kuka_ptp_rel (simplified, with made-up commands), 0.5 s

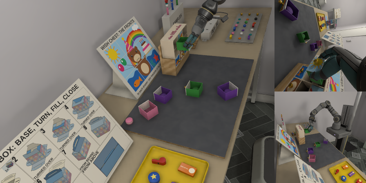R joints 66 44 73 106 -6 28 -101, 552 28 168, 54 -7 -84, 13 99 0, 48, tips 14 7 105, 17 67 105, 3 67 105. Torso joints 529. Base. Camera 311 948 677, 41 -68 -61, -91 -38 -19

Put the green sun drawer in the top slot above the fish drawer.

PTP_REL {A1 0.00, A2 0.22, A3 0.19, A4 -0.05, A5 -0.26, A6 -0.45, A7 -0.45}
GRIP(33.1)
